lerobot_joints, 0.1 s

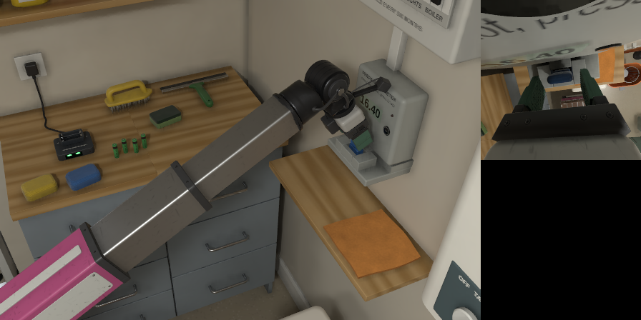R joints -7 114 192 216 -3 -85 6, 888 100 1152, 50 0 -87, 0 -100 0, 62. Camera 279 -674 1888, 30 70 -65, 92 -39 0
{"j1.pos": -6.7, "j2.pos": 114.4, "j3.pos": 192.1, "j4.pos": 215.7, "j5.pos": -3.4, "j6.pos": -84.9, "j7.pos": 6.1, "grip.pos": 66}

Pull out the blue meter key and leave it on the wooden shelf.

{"j1.pos": -6.6, "j2.pos": 113.7, "j3.pos": 193.1, "j4.pos": 216.7, "j5.pos": -3.4, "j6.pos": -84.0, "j7.pos": 6.0, "grip.pos": 66}
